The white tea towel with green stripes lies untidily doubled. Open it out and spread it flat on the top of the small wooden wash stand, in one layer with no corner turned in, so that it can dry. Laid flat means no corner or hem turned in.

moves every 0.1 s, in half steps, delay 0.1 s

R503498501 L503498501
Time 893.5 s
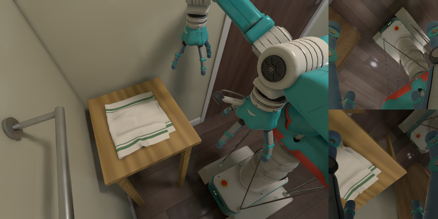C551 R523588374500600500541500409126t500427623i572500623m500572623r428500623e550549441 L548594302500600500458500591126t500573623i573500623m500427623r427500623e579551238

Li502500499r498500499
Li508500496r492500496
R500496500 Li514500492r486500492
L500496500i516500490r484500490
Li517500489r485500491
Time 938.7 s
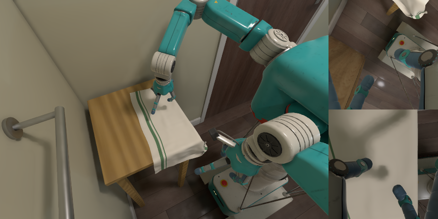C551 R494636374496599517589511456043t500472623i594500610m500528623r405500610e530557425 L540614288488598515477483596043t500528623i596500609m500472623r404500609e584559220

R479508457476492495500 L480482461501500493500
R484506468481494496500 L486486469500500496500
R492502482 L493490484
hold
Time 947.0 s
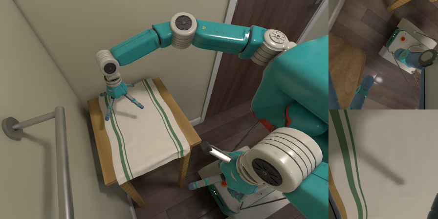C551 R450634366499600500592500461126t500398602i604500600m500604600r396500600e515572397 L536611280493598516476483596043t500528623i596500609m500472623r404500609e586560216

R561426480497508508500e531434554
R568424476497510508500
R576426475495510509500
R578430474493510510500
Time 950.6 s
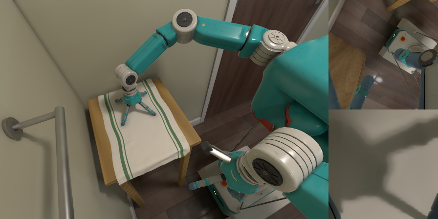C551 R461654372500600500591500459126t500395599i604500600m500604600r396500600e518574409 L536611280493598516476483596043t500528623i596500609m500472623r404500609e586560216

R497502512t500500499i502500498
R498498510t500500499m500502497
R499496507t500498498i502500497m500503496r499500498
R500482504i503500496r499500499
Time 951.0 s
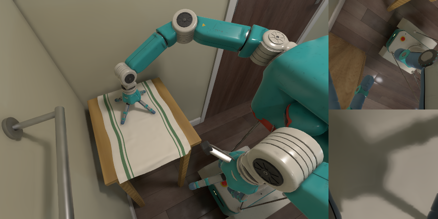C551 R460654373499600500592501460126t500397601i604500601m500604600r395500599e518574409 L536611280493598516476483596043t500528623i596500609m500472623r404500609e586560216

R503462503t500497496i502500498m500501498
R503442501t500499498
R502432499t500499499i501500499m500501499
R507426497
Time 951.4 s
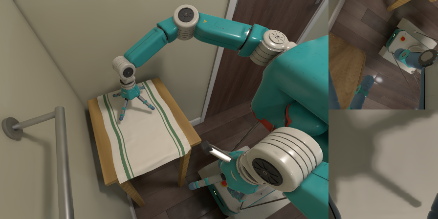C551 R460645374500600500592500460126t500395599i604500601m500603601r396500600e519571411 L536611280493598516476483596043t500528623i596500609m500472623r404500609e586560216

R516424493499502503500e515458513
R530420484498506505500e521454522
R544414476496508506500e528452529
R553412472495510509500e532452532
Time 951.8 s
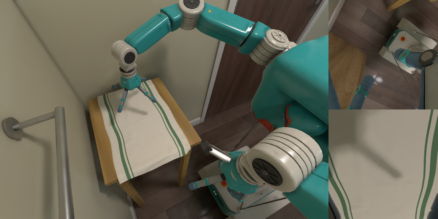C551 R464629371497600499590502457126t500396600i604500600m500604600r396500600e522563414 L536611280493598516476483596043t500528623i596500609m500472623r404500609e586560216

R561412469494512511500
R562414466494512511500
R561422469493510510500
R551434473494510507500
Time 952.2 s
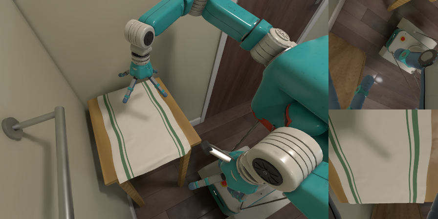C551 R477610364488599495586508450126t500396600i604500600m500604600r396500600e530553421 L536611280493598516476483596043t500528623i596500609m500472623r404500609e586560216

R542444477496508506500
R527464486497504503500
R511484495
hold
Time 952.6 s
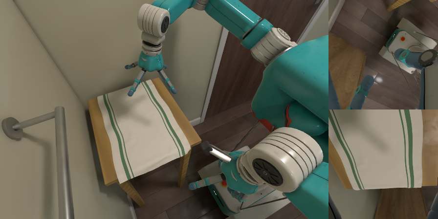C551 R484601360484598493583510445126t500396600i604500600m500604600r396500600e533550424 L536611280493598516476483596043t500528623i596500609m500472623r404500609e586560216

hold
hold
hold
hold
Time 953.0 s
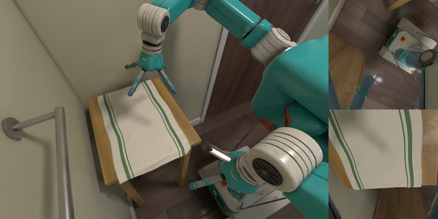C551 R484601360484599493583509445126t500395600i604500600m500604600r396500600e533550424 L536611280493598516476483596043t500528623i596500609m500472623r404500609e586560216

hold
hold
hold
hold
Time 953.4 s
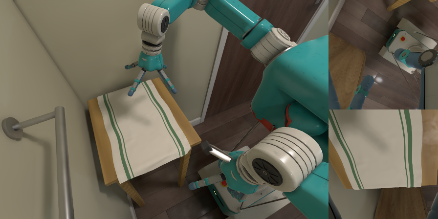C551 R484601360484599493583509446126t500395599i604500600m500604600r396500600e533550424 L536611280493598516476483596043t500528623i596500609m500472623r404500609e586560216

done
